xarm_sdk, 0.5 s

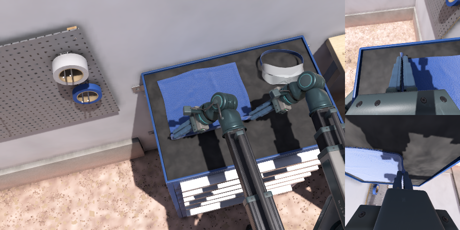R 488 -418 59, 49 47 -73, -69 72 0, 4. L 688 -220 59, 49 47 -74, 70 -72 0, 3. Camera 404 118 1250, 26 -30 -92, -85 -53 -7
right.set_servo_cartesian([487.6, -418.5, 59.3, 180.0, 42.7, -136.0])
right.set_gripper_position(43)
left.set_servo_cartesian([687.6, -219.9, 58.6, 179.8, -42.4, 44.2])
left.set_gripper_position(37)

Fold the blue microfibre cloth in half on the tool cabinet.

right.set_servo_cartesian([539.9, -475.7, 121.2, 180.1, 61.7, -135.9])
right.set_gripper_position(0)
left.set_servo_cartesian([739.0, -278.0, 121.2, 179.2, -61.8, 44.4])
left.set_gripper_position(5)
